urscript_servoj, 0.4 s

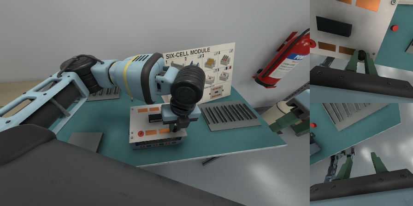R joints 119 61 -72 119 -78 108 -132, 416 -295 209, -1 -1 -100, 20 -98 0, 52. L joints 112 15 -84 111 89 -96 120, 384 1 109, -1 0 -100, 40 -92 0, 19. Torso joints 419. Base. Head 16 49. Camera 183 22 473, 63 18 -76, 28 -96 0
servoj([2.0713, 1.0719, -1.2646, 2.0760, -1.3640, 1.8766, -2.3071]) # right
rq_move(135) # right
servoj([1.9512, 0.2560, -1.4623, 1.9413, 1.5567, -1.6798, 2.0968]) # left
rq_move(212) # left
set_torso([0.419])
set_base([0.000, 0.000, 0.0000])
set_head([0.2862, 0.8605])

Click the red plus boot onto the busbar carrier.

servoj([2.0701, 1.0719, -1.2653, 2.0763, -1.3648, 1.8758, -2.3073]) # right
servoj([1.9559, 0.2547, -1.4565, 1.9405, 1.5648, -1.6845, 2.0978]) # left
rq_move(182) # left
set_base([0.000, 0.000, -0.0001])
